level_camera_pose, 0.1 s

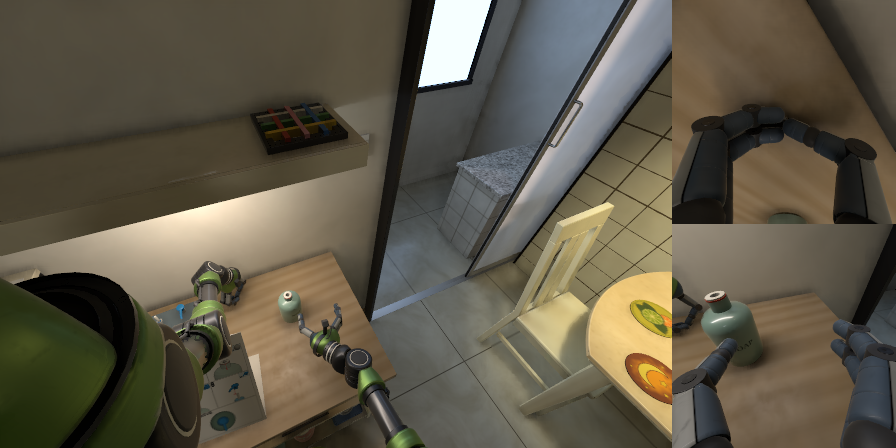R -57 863 438, -22 31 93, 97 0 23, 105, tips 0 -62 146, 12 61 147, -12 61 147. L -391 970 558, -3 100 -6, 39 6 92, 0, tips 0 8 129, 12 -8 131, -12 -7 130. Base. Camera 970, 0 71 71, 100 0 0
R486716359478531593597500523105t500500500i500500500m500500500 L402742389497600494539506592000t500500500i500500500m500500500 B500500500

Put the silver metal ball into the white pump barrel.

R486716360478531593597500523106i500501500m500501500 L402742389497600494539507592000t500499500i500502499m500499500
